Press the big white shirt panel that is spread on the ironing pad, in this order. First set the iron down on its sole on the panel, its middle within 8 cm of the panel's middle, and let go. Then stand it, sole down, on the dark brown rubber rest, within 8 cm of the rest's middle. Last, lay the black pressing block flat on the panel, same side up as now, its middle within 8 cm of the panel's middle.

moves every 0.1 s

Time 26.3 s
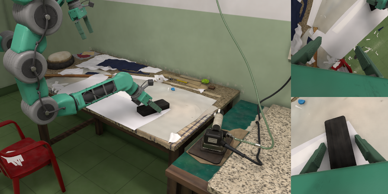C526 R514661544558572538555500417088e409612454 L426584601533594501486506401104e346581553

R500500500500500500460
R500500500500500500460
R500500500500500500460
hold
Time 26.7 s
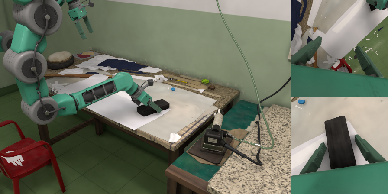C526 R514661544558572538555500417087e409612454 L426584601533594501486506401104e346581553

hold
R500500500500500500460
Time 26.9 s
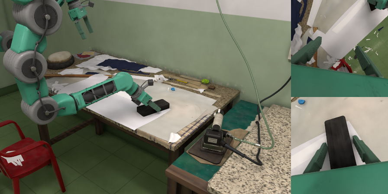C526 R514661544558572538555500417072e409612454 L426584601533594501486506401104e346581553

R500500500500500500460
R500500500500500500490
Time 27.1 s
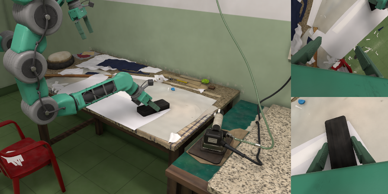C526 R514661544558572538555500417066e409612454 L426584601533594501486506401104e346581553

R500500500500500500490
R500500500500500500490
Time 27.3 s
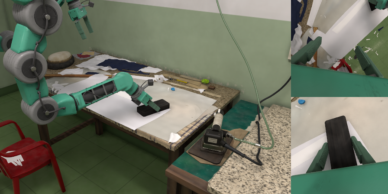C526 R514661544558572538555500417066e409612454 L426584601533594501486506401104e346581553

hold
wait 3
R500493500
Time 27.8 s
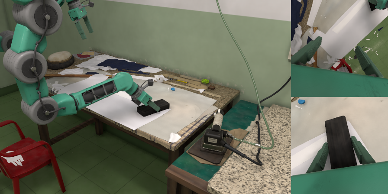C526 R514661544558572538555500417066e409612454 L426584601533594501486506401104e346581553

R498484501
R491474506500499499500
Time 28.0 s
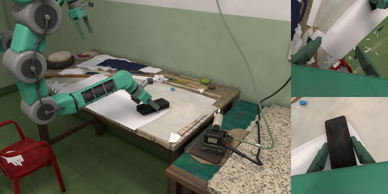C526 R513658544557572538555500417066e409612454 L426584601533594501486506401104e346581553

R481470513500496499500
R466478520500493500500
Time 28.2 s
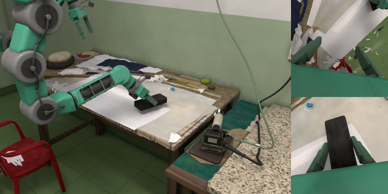C526 R509652546557572539557499418066e409611453 L426584601533594501486506401104e346581553

R454488527501491500500
R447498530501490500500
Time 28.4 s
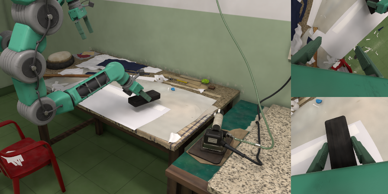C526 R500651552554572543562500422066e408611450 L426584601533594501486506401104e346581553

R446500532501490500500
R447500531500490500500
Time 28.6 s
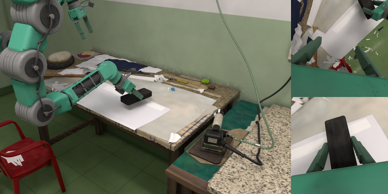C526 R490651557552572546567500426066e408610447 L426584601533594501486506401104e346581553

R447499532500489500500
R447499531500489500500
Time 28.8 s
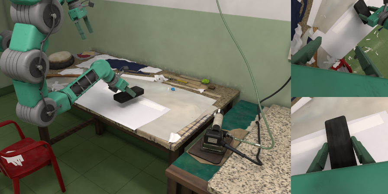C526 R480651563548572550572499431066e410610446 L426584601533594501486506401104e346581553

R446499531500489500500
R446499531501490500500
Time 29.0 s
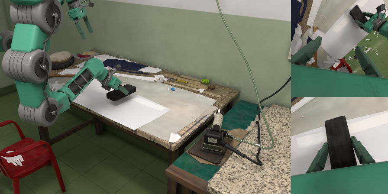C526 R469651569545572553576499436066e412610445 L426584601533594501486506401104e346581553

R447500531501490501500
R451505529500490501500
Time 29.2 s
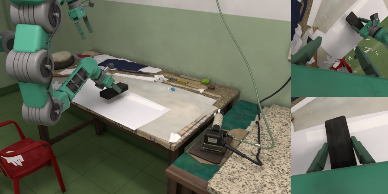C526 R459651575542572556580500440066e414610446 L426584601533594501486506401104e346581553

R457510525500491500500
R472519516
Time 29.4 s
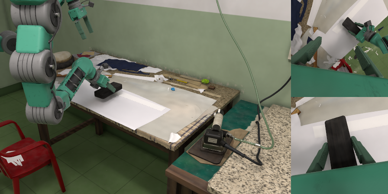C526 R452653579539572558583499445066e416611448 L426584601533594501486506401104e346581553

R487524507
R498522501
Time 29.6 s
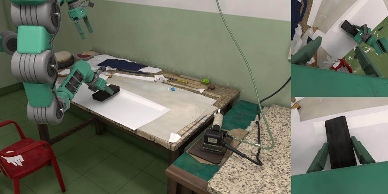C526 R450658580538572558584500445066e417611449 L426584601533594501486506401104e346581553

R501514500
R501506500
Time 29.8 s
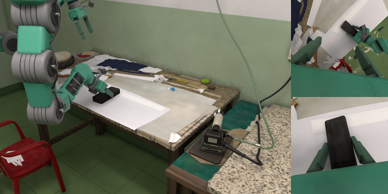C526 R450661580538572558584500446066e417612449 L426584601533594501486506401104e346581553

hold
hold
R501501500500499500524
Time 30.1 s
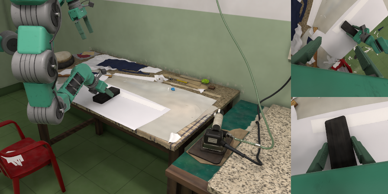C526 R450661580538572558584500446066e417612449 L426584601533594501486506401104e346581553

hold
hold
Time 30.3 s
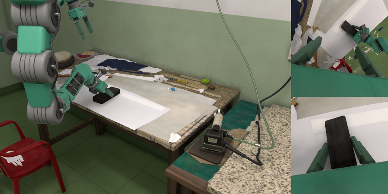C526 R450661580538572558584500446066e416612449 L426584601533594501486506401104e346581553

hold
hold
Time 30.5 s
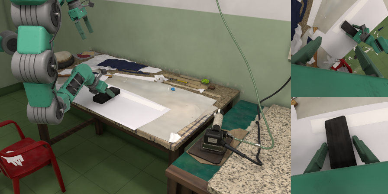C526 R450661580538572558584500446079e416612449 L426584601533594501486506401104e346581553

hold
hold
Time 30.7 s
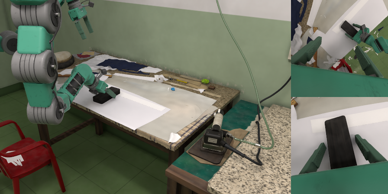C526 R450661580538572558584500446090e416612449 L426584601533594501486506401104e346581553

hold
R498497497
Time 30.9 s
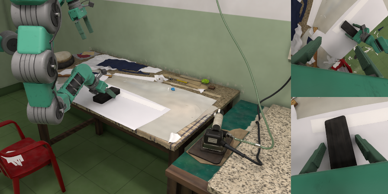C526 R450661580538572558584500446090e416612449 L426584601533594501486506401104e346581553

R495491493
R492479489
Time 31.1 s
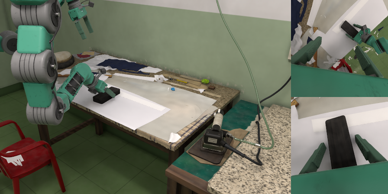C526 R449659579537572558584500446090e416611448 L426584601533594501486506401104e346581553

R491465486
R491453486
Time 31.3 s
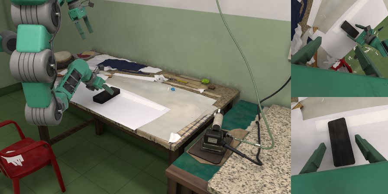C526 R447652576538572558584500446090e416610445 L426584601533594501486506401104e346581553

R492450488e501497492
R494456491e501499496
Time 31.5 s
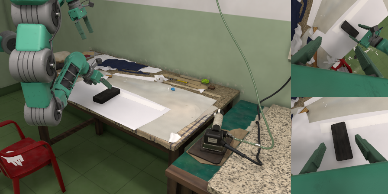C526 R446642574537572559584500446090e417610443 L426584601533594501486506401104e346581553

R496467494e501500499
R498480496e501499500
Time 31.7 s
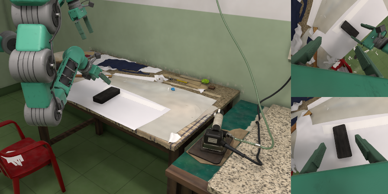C526 R445636573537572559584500446090e417610443 L426584601533594501486506401104e346581553

R499490498e500499501
Re500500500
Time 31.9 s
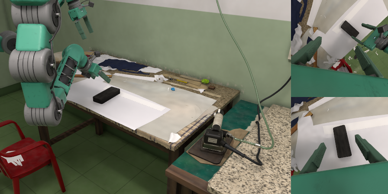C526 R445635572537572558584500446090e417609443 L426584601533594501486506401104e346581553

hold
hold
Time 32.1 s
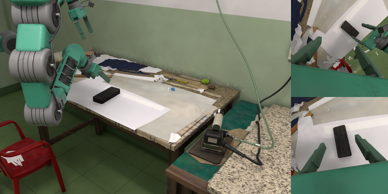C526 R445635572537572558584500446090e417609443 L426584601533594501486506401104e346581553

hold
hold
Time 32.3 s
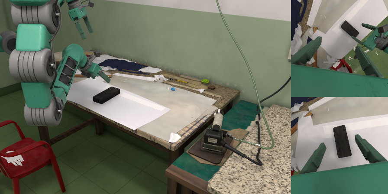C526 R445635572537572558584500446090e417609443 L426584601533594501486506401104e346581553

hold
hold
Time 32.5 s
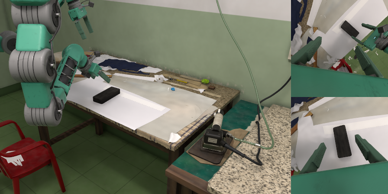C526 R445635572537572558584500446090e417609443 L426584601533594501486506401104e346581553

hold
hold
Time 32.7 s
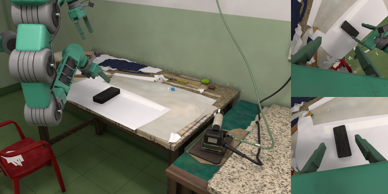C526 R445635572537572558584500446090e417609443 L426584601533594501486506401104e346581553

done
